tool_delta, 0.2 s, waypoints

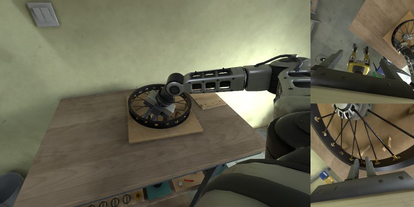R -26 419 420, -45 88 14, 83 47 -30, 19. L -265 -5 163, 0 100 0, 77 0 64, 110. Base. Head -39 39. Camera 505, 0 63 78, 100 0 0

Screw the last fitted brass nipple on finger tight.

R496491483474502504502 L500500500 B500500500 E501500
